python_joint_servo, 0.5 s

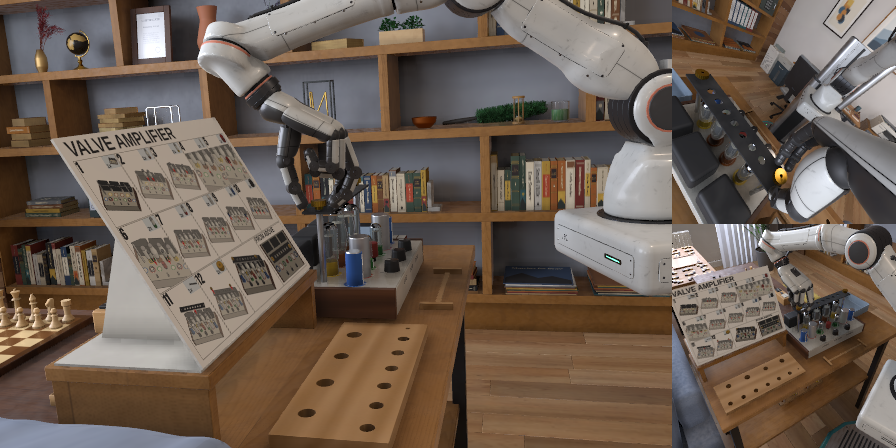R joints 10 47 60 -60 142 116, 608 -132 993, 0 1 -100, -100 1 0, 36, tips 21 38 176, 34 95 178, 9 96 178, -14 57 94, -31 55 85. Torso joints 533. Base. Camera 700 1028 1178, -10 -97 -20, -99 12 -6
arm.servo_j([0.166, 0.818, 1.046, -1.056, 2.471, 2.020])
arm.gripper.move(0.036)
arm.move_thumb(0.021, 0.038, 0.176)
arm.move_index(0.034, 0.095, 0.178)
arm.move_middle(0.009, 0.096, 0.178)
arm.move_ring(-0.014, 0.057, 0.094)
arm.move_little(-0.031, 0.055, 0.085)
torso.move(0.533)
base.move(0.000, 0.000, 0.000)

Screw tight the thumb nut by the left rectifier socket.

arm.servo_j([0.035, 0.611, 1.388, -1.104, 1.966, 1.765])
arm.gripper.move(0.037)
arm.move_thumb(0.022, 0.038, 0.176)
arm.move_index(0.034, 0.096, 0.178)
arm.move_little(-0.030, 0.055, 0.085)
